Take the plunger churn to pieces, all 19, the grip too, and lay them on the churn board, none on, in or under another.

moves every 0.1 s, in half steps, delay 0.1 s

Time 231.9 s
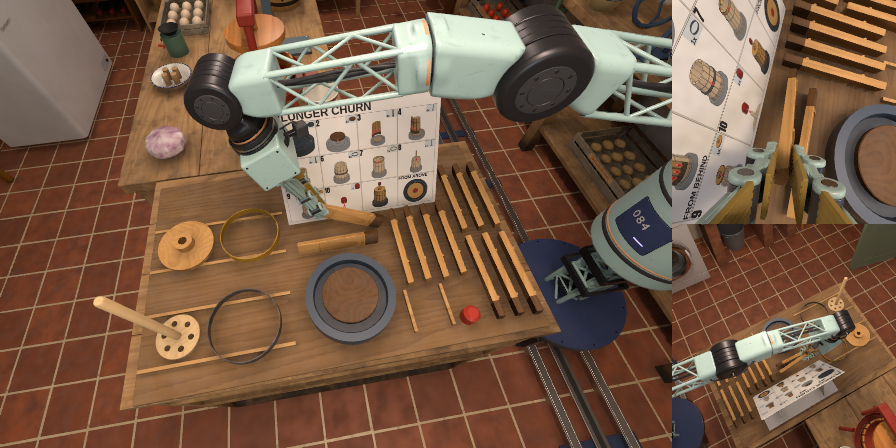C559 R485656356540592497522487403015e569571359

R463556498478512533500
R470552500480512531500
R479546500486512529500
R484538501490512525500
R492532500496512520500
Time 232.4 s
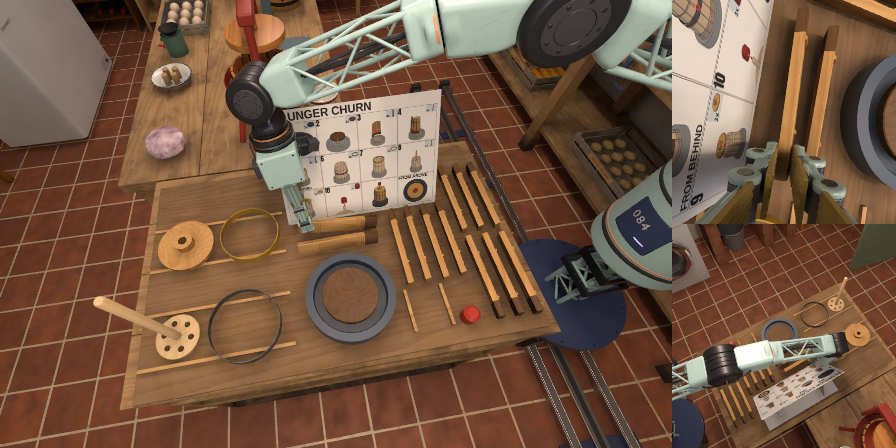C559 R476672355518596478519475405016e573554368

R494530500498510515500
R497522500499506511500
R499516501500504508500
hold
hold
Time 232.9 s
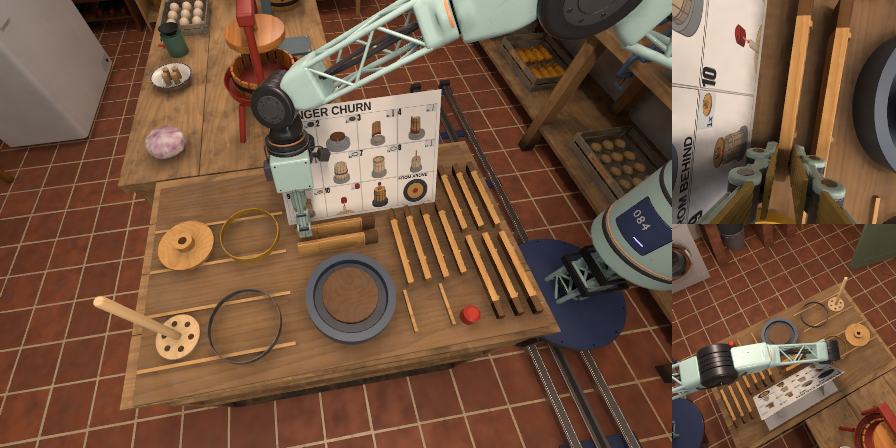C559 R474679355505596474515474405015e576546370

R499506499500500500514
R499506499500500500509
hold
hold
hold
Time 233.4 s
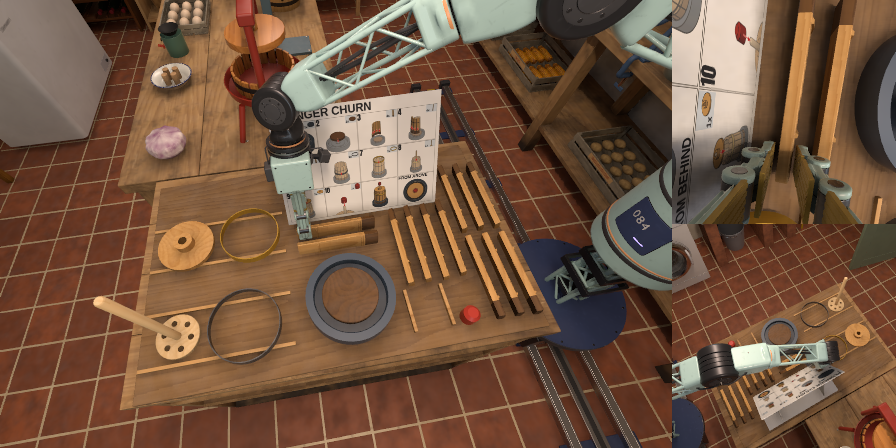C559 R474680355505596474515474405024e576546370

hold
R498486504
R500470508
R498452513
R499444511500502500507
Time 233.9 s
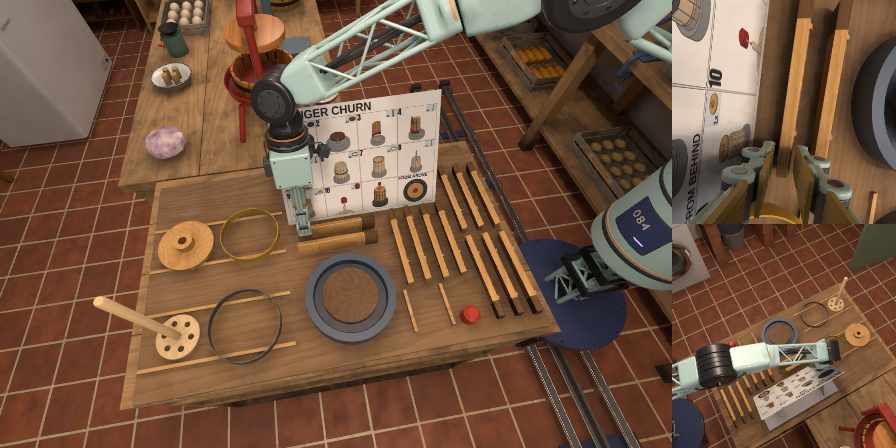C559 R474675356505597474515474405024e577544371

R506438500503506500500
R516436485504514499523
R526452460509522498500
R534470442510528496524
R541482431512530495500
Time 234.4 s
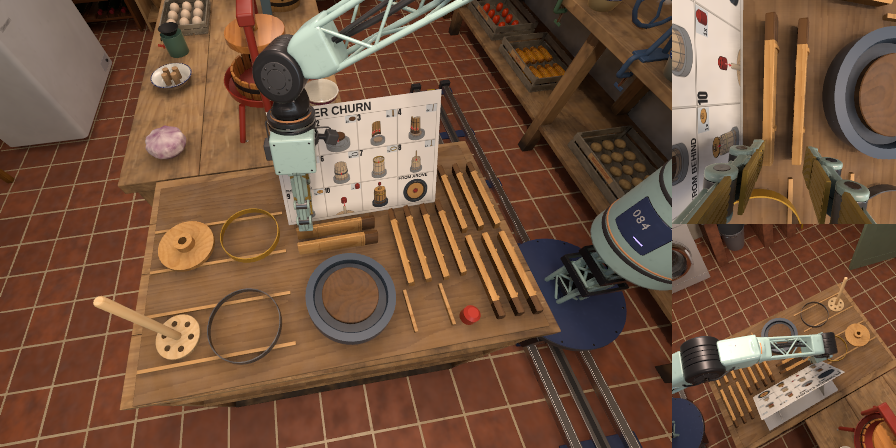C559 R478661352501597477502477403050e583529368

R539484430512530495524
R539488430512530495500
R541492429512532495528
R542498427512532495500
R544504426512530495530
